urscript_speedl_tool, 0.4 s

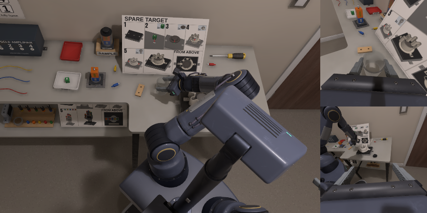R 652 894 249, -34 46 82, 94 11 33, 110. L 110 1149 761, -68 63 37, 48 0 88, 57. Base. Camera 1236, 8 87 48, 100 -9 0

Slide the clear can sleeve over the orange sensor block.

speedl(in_tool([0.000, 0.000, 0.000, 0.00, 0.00, 0.00]), a=5) # right
rq_move(0) # right
speedl(in_tool([0.040, 0.000, -0.034, 0.00, 0.00, 0.00]), a=5) # left
rq_move(147) # left
set_base([0.000, 0.000, 0.000])
